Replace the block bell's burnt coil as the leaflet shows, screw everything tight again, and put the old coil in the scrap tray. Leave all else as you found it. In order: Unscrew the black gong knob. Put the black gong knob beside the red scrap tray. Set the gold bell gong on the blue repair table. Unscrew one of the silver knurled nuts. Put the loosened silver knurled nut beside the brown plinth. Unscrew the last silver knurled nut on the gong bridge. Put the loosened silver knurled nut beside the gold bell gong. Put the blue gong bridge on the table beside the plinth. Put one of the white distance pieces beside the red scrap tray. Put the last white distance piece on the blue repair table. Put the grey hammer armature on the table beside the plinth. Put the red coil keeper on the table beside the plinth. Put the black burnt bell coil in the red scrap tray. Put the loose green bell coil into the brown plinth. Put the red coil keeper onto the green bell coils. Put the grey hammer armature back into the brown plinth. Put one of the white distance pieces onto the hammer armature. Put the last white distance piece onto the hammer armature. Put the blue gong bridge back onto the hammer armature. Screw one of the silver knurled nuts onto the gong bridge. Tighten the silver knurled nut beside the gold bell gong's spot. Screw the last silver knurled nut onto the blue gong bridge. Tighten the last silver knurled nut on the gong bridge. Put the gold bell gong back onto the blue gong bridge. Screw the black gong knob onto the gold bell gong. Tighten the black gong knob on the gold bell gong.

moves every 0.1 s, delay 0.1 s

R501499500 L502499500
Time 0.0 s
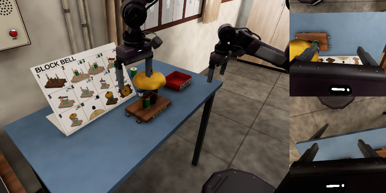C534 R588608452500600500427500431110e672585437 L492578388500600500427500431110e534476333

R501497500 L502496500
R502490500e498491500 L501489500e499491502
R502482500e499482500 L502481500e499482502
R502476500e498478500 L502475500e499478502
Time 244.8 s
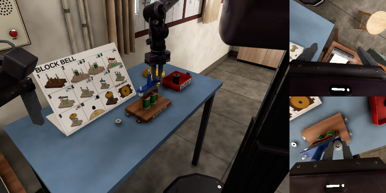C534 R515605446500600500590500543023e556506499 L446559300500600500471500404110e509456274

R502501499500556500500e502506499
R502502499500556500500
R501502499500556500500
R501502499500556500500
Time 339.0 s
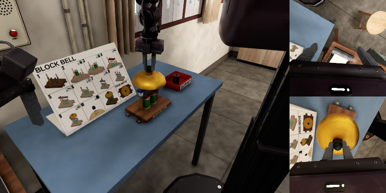C534 R505588434500600500591500458024e541493493 L446559300500600500471500404110e509457273

R501502500500556500500
R501502500500557500500e501506501
R501502500500557500500
R501502500500553500515
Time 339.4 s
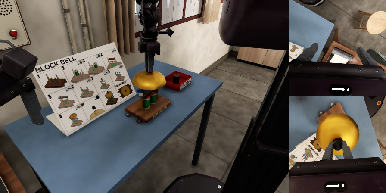C534 R505588434500600500529500404024e541494493 L446559300500600500471500404110e509457273

R502502500500538500512
R502502500500520500500
R501502500500508500500
hold
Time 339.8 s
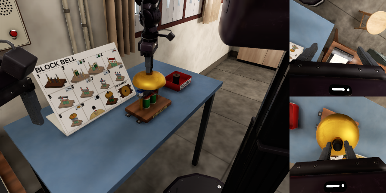C534 R505589434500600500472500404036e542497493 L446559300500600500471500404110e509457273

hold
hold
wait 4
R502499501
R502500502
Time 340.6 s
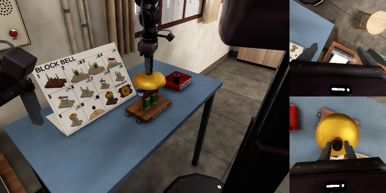C534 R505589434500600500471500404036e542497493 L446559300500600500471500404110e509457273

hold
hold
hold
R501497500500477500500e497492499
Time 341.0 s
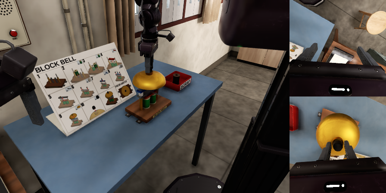C534 R505589435500600500471500404036e542497493 L446559300500600500471500404110e509457273

R501496500500454500500e493482496
R501496500500445500500e493479496
R501498500500445500500e494485496
R501499501500445500500
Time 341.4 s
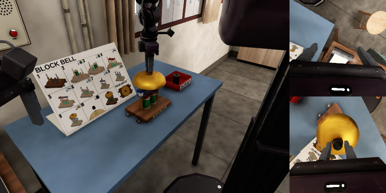C534 R505588434500600500536500407036e541491492 L446559300500600500471500404110e509456273

R502500501500445500500
R502500501500444500500
R502500501500444500500
R501499500499445500500
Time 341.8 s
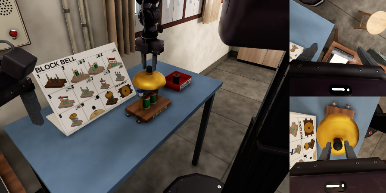C534 R505588435500600500594500465036e539488492 L446559300500600500471500404110e509457273

R502499500499445500500
R502500501500445501500e497490497
R501500501500445501500
R501499501500445500500
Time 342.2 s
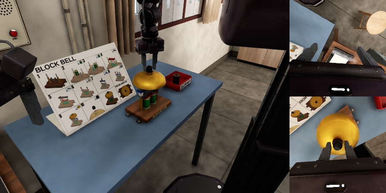C534 R505588435500600500589500546036e539485491 L446559300500600500471500404110e509456273

R501499501500444500500e495489494
R502500501500445500500
R501499500500445500500
R501499501500444500500
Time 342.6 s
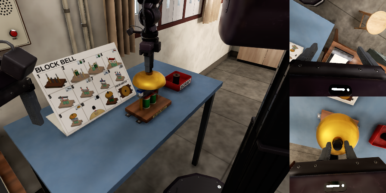C534 R505588435500600500524500597036e537480489 L446559300500600500471500404110e509456273

R501500501499445500500e500500500
R501500501499445500500e502504503
R502499501500445501500
R501499500500445501500e498501498
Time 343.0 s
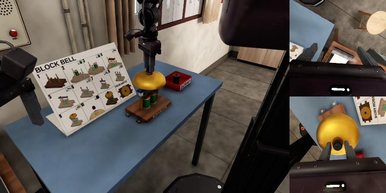C534 R505588435500600500443500582036e537479489 L446559300500600500471500404110e509456273

R501499500500444500500
R502499501500444500500e500501500
R501499501500445500480e501503502
R502500501500445500500
